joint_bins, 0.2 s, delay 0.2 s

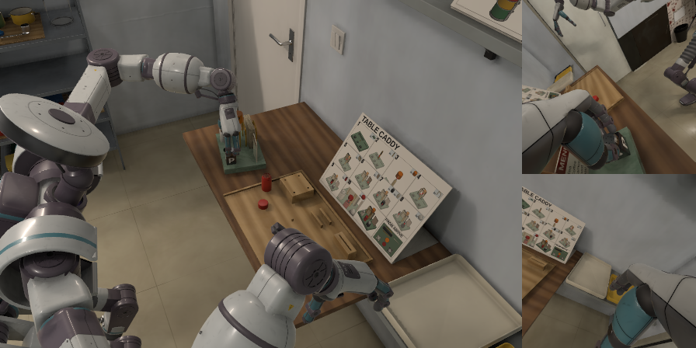R joints 113 75 -39 106 79 -94 25, 676 -497 335, 0 0 -100, 100 0 0, 119, tips 21 -14 152, 30 130 154, 6 130 155. L joints 141 76 -106 106 126 -69 -64, 635 361 89, 1 -1 -100, -5 100 -1, 21, tips 24 -37 153, 34 -79 155, 8 -79 154. Torso joints 285. Camera 386 -908 1122, 21 71 -67, 96 -28 0

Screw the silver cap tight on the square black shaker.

128 128 128 128 128 128 128 255 128 128 128 128 128 128 128 128 128 128 128 129 128 128 127 129 51 128 128 128 128 127 128 128 127 128 128
